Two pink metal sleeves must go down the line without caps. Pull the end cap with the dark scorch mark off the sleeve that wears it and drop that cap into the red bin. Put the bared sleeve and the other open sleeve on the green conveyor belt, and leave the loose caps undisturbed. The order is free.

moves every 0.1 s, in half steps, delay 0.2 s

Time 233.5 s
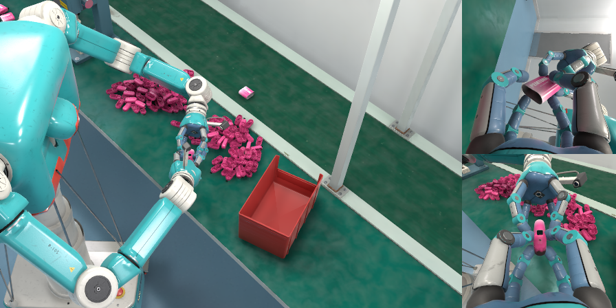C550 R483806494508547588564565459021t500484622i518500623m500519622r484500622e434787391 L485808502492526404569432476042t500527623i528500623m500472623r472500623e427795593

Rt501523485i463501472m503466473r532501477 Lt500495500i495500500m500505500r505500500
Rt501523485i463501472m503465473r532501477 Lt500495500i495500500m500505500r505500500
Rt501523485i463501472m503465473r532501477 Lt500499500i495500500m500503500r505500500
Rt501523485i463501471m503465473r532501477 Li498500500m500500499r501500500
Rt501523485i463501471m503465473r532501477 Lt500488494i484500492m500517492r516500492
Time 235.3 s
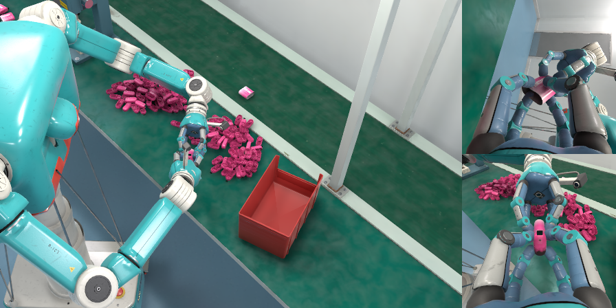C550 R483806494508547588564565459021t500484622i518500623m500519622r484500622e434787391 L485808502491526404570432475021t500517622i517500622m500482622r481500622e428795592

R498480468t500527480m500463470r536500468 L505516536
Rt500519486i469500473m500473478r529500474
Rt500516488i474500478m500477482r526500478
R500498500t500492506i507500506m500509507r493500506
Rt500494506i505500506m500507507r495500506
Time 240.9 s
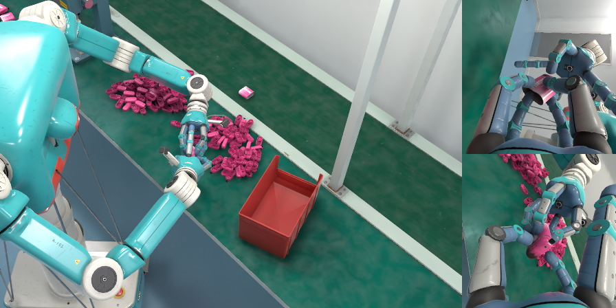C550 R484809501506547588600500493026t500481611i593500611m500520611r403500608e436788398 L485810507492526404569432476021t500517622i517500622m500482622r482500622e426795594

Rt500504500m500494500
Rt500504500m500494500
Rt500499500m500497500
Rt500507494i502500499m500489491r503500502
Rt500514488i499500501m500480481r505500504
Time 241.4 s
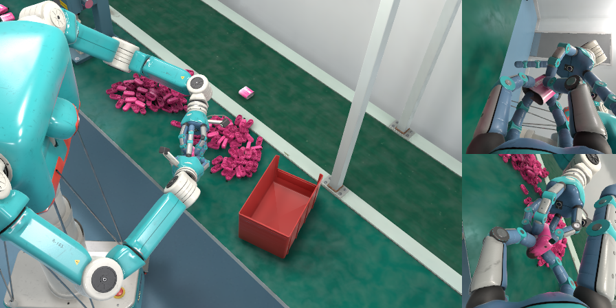C550 R484809501506547588600500493015t500485612i593500611m500513613r403500608e436788398 L485810507492526404569432476021t500517622i517500622m500482622r482500622e426795594

Rt500519484i496500503m500475474r505500504
Rt500518485i495500504m500476476r505500504
Ri495500504m500475476r505500504
Rt500518485i495500504r505500504
Ri494500504r506500504
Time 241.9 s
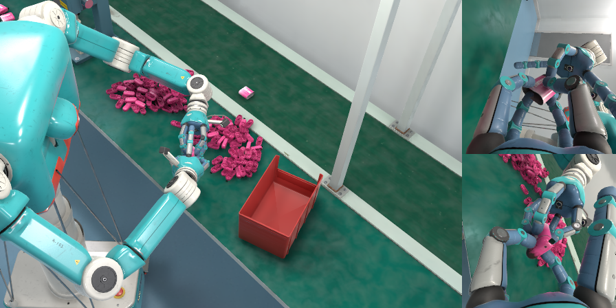C550 R484809501506547588600500493013t500486611i590500614m500512611r409500613e436788398 L485810507492526404569432476021t500517622i517500622m500482622r482500622e426795594

Ri496500502m500474475r506500504
Ri498500501r506500504
Ri497500502r506500503
Ri495500503r506500503
hold
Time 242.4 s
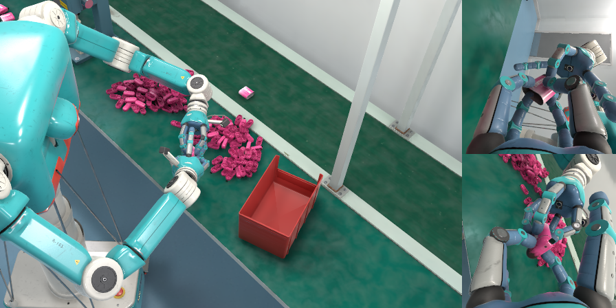C550 R484809501506547588600500493013t500486611i584500618m500512611r417500618e436788398 L485810507492526404569432476021t500517622i517500622m500482622r482500622e426795594

R499496498i498500501r505500502 L498498501
R500494494i499500501 L498500506
hold
R500494494500500500500
Ri503500498m500475473
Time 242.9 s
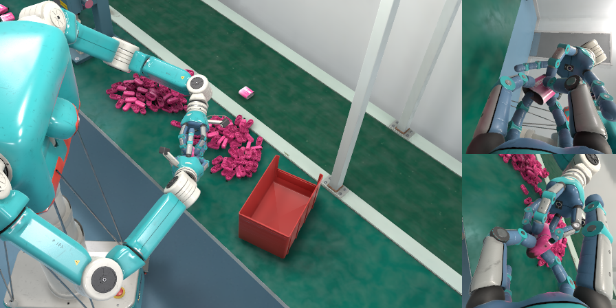C550 R484809501506547588600500493013t500486612i581500620m500512612r424500621e436788397 L485810507492526404569432476021t500517622i517500622m500482622r482500622e426795594

L500500508
hold
R500492494i501500499
R500492492 L499502510
R500492492i498500501
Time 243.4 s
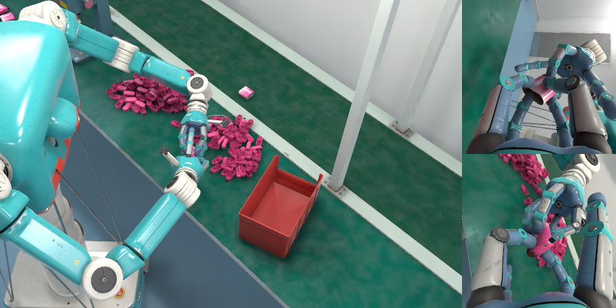C550 R484809501506547588600500493013t500486612i583500619m500512612r425500622e436788397 L485810507492526404569432476021t500517622i517500622m500482622r482500622e426795594

Ri497500502
hold
hold
R501490490i500500499 L501504513
R501490488 L500504515
Rt500519484i500500499m500473473 L501504513
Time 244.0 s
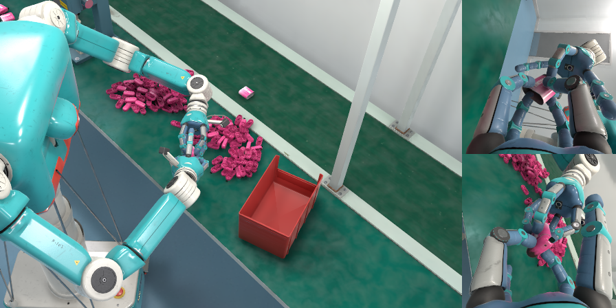C550 R484809501506547588600500493012t500486612i580500620m500512612r425500622e436788397 L485810507492525404569432476021t500517622i517500622m500482622r482500622e426795594

Ri497500502
Rt500519483i495500502m500473472
hold
R501492490
R501490488 L500504515
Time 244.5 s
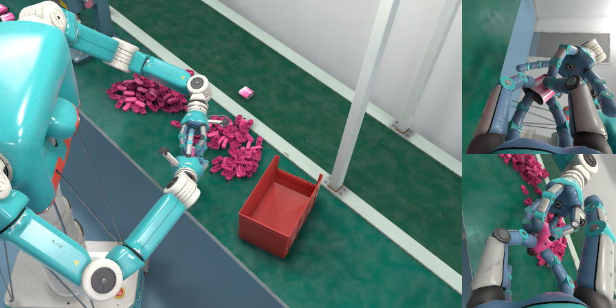C550 R484809500506546588600500493011t500487613i578500621m500511613r425500622e435788397 L485810507491525404569432476021t500517622i517500622m500482622r482500622e426795594

R500490485
L502506517
R502490486 L502506517
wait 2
R502488484 L501506519
L502508521
R503488482
hold
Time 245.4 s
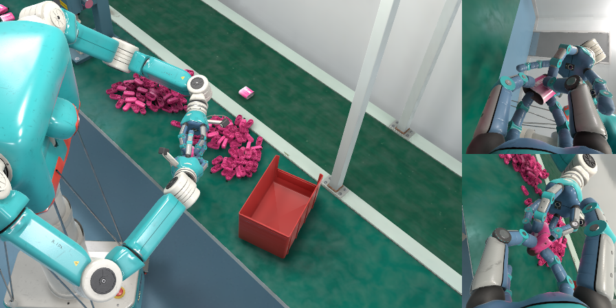C550 R483809500506546588600500494011t500487613i575500622m500511613r425500622e435788397 L485810507491525403569432476021t500517622i517500622m500482622r482500622e426795594

hold
R501488482 L502508523
R501486480 L501510525
hold
Rt500522479m500470468
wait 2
R504486478 L503510526
R502486476 L503512528
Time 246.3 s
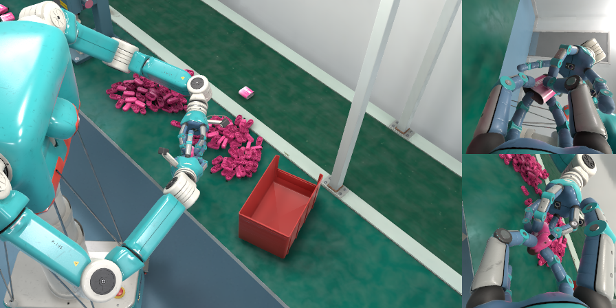C550 R483808500506546589600500494010t500488615i575500622m500511615r425500622e435788396 L485810508491524403569432477021t500517622i517500622m500482622r482500622e425795594

Rt500522477m500470465
L505512528
Rt500520479m500468462
Rt500514488m500477477
Rt500512490m500479480
Rt500506500m500485491
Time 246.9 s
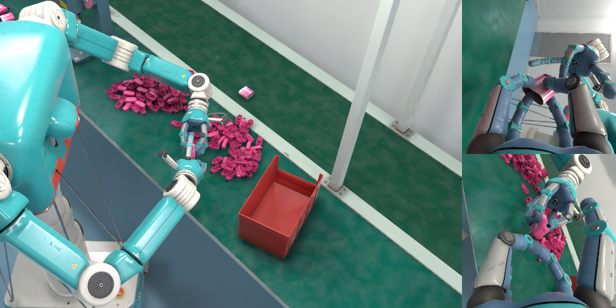C550 R484807497506547588600500493000t500496608i575500622m500503609r425500622e435788394 L485812511492526404569432476021t500517622i517500622m500482622r482500622e425795595

Rt500483515i499500501m500510512r501500501
Rt500457519m500540518r502500501
Rt500438512i498500501m500564511
Rt500449502m500553505r502500501
Rt500470496m500535497
Rt500487496m500519495
